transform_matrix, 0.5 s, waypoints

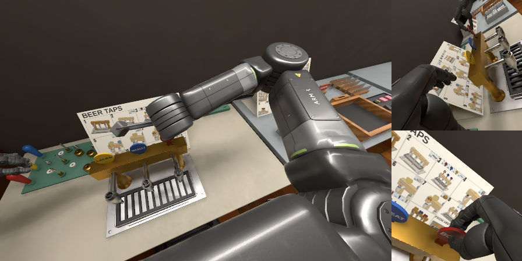R 378 -32 260, 6 0 -100, 100 -5 6, 0, tips 14 38 124, 23 51 125, 7 54 126, -10 43 56, -22 42 51. L 345 399 273, 12 -32 -94, -32 88 -34, 96, tips 15 12 123, 21 -106 124, 4 -106 125, -13 -107 122, -28 -104 102. Base. Head -20 49. Camera 76 -24 624, 60 -23 -77, -34 -94 1
right matrix: 0.054 0.997 0.059 0.378 0.998 -0.055 0.005 -0.032 0.008 0.059 -0.998 0.260; gripper: 0.000; thumb: 0.014 0.038 0.124; index: 0.023 0.051 0.125; middle: 0.007 0.054 0.126; ring: -0.010 0.043 0.056; little: -0.022 0.042 0.051
left matrix: -0.939 -0.322 0.117 0.345 -0.343 0.882 -0.323 0.399 0.000 -0.344 -0.939 0.273; gripper: 0.096; thumb: 0.015 0.012 0.123; index: 0.021 -0.106 0.124; middle: 0.004 -0.106 0.125; ring: -0.013 -0.107 0.122; little: -0.028 -0.104 0.102
base: 0.000 0.000 0.000
head: -0.350 0.852

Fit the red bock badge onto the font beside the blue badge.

right matrix: 0.113 0.992 0.059 0.379 0.994 -0.113 0.000 -0.033 0.007 0.059 -0.998 0.257; thumb: 0.016 0.051 0.119; index: 0.021 0.044 0.122; middle: 0.006 0.047 0.122; little: -0.021 0.042 0.051
left matrix: -0.939 -0.322 0.117 0.345 -0.343 0.882 -0.322 0.399 0.001 -0.343 -0.939 0.273
head: -0.350 0.850
